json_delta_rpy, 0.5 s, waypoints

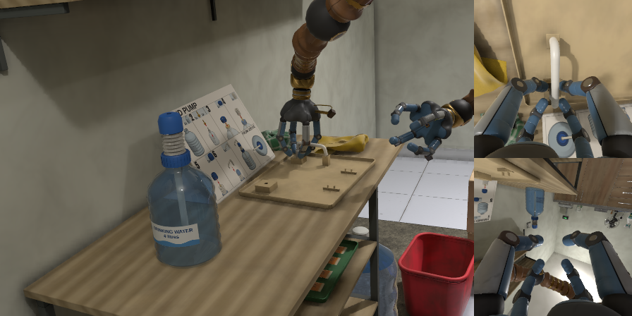R 323 -61 164, 28 96 3, -76 20 62, 60, tips 0 -40 179, 40 0 179, 0 39 179, -40 0 179. L 710 -146 45, 9 9 -99, -74 68 -1, 38, tips 0 29 179, 27 0 178, 0 -29 179, -29 0 179. Camera -125 1329 615, 56 -76 -32, -82 -56 -10

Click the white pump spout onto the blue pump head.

{"right": {"position": {"x": 0.0, "y": -0.2, "z": 0.0}, "rotation": {"roll": -0.1, "pitch": 0.0, "yaw": 0.0}, "grip": 0.30, "thumb": {"thumb_x": 0.0, "thumb_y": 0.0, "thumb_z": 0.1}, "index": {"index_x": 0.3, "index_y": 0.6, "index_z": 0.2}, "middle": {"middle_x": 0.1, "middle_y": -0.4, "middle_z": 0.0}, "ring": {"ring_x": -0.1, "ring_y": 0.0, "ring_z": -0.3}}, "left": {"position": {"x": -0.5, "y": 0.0, "z": -2.2}, "grip": 0.10, "thumb": {"thumb_x": 0.0, "thumb_y": -8.7, "thumb_z": 0.4}, "index": {"index_x": -7.9, "index_y": 0.0, "index_z": 1.2}, "middle": {"middle_x": 0.0, "middle_y": 9.7, "middle_z": 0.2}, "ring": {"ring_x": 9.6, "ring_y": 0.0, "ring_z": 0.2}}}
